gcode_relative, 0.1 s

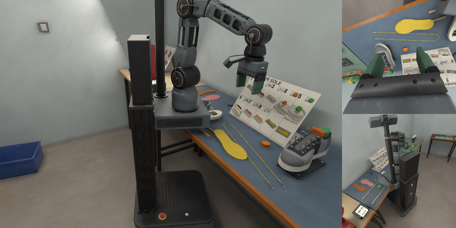R 259 -276 342, 0 0 -100, -29 96 0, 77. Base. Camera -111 -981 599, 9 89 -45, 100 -9 1

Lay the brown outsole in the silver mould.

G91 G1 X13.2 Y23.9 Z-10.6 A-0.1 B0.0 C7.1 S77.0
